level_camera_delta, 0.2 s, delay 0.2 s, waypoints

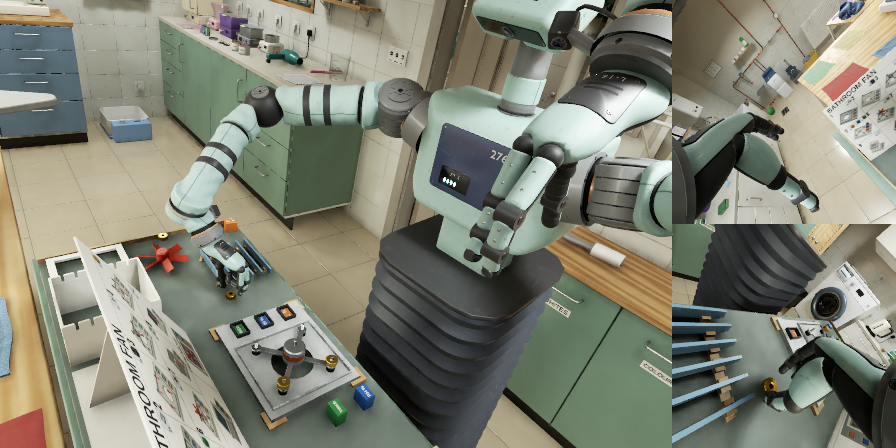R -138 619 737, 0 100 0, 91 1 -42, 18, tips 12 18 104, 13 60 105, 6 37 62. L 151 143 263, 0 100 0, 76 0 65, 81, tips 13 10 103, 18 -89 104, 3 -90 105. Base. Camera 1512, 7 51 86, 99 -14 0

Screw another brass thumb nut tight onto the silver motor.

R499515499500500500504t500498500i499502500m500500500 L500500500500500500500 B500500500
